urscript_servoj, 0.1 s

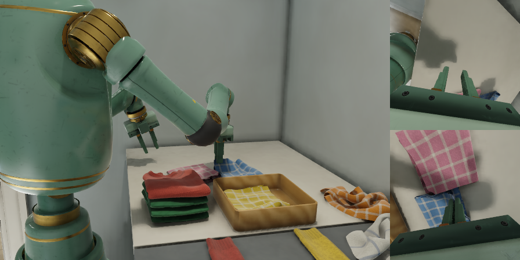R joints 51 16 -51 82 88 -128 105, 501 -118 848, -1 -2 -100, 24 97 -2, 2. L joints 9 7 -37 127 47 -138 -19, 360 93 862, 35 -2 -94, 89 -30 34, 30. Torso joints 348. Base. Camera -233 -977 1222, 58 78 -24, 81 -59 1
servoj([0.8820, 0.2762, -0.8824, 1.4355, 1.5322, -2.2335, 1.8297]) # right
rq_move(249) # right
servoj([0.1507, 0.1248, -0.6511, 2.2234, 0.8253, -2.4065, -0.3320]) # left
rq_move(185) # left
set_torso([0.348])
set_base([0.000, 0.000, 0.0000])

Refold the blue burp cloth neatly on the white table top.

servoj([0.8835, 0.3278, -0.8692, 1.5105, 1.5962, -2.2679, 1.8659]) # right
rq_move(255) # right
set_base([0.000, 0.000, -0.0001])
